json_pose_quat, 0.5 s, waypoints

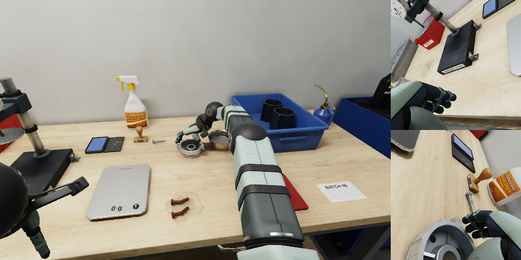R 537 -603 33, 0 0 -100, 98 17 0, 81, tips 14 -21 98, 18 102 96, 3 99 100, -11 99 97. L 467 -68 171, 0 0 -100, -100 0 0, 81, tips 13 10 103, 18 -89 104, 3 -89 105, -11 -90 102. Camera 109 -75 513, 52 -69 -51, -80 -61 0
{"right": {"position": [0.537, -0.603, 0.033], "rotation": [0.002, -0.643, -0.766, -0.001], "gripper": 0.081, "thumb": [0.014, -0.021, 0.098], "index": [0.018, 0.102, 0.096], "middle": [0.003, 0.099, 0.100], "ring": [-0.011, 0.099, 0.097]}, "left": {"position": [0.467, -0.068, 0.171], "rotation": [0.000, -0.707, 0.707, 0.002], "gripper": 0.081, "thumb": [0.013, 0.010, 0.103], "index": [0.018, -0.089, 0.104], "middle": [0.003, -0.089, 0.105], "ring": [-0.011, -0.090, 0.102]}}

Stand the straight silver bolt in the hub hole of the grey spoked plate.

{"right": {"position": [0.537, -0.603, 0.044], "thumb": [0.013, -0.025, 0.095], "index": [0.018, 0.104, 0.095], "middle": [0.003, 0.103, 0.097], "ring": [-0.010, 0.104, 0.094]}, "left": {"rotation": [0.000, -0.707, 0.707, 0.001]}}
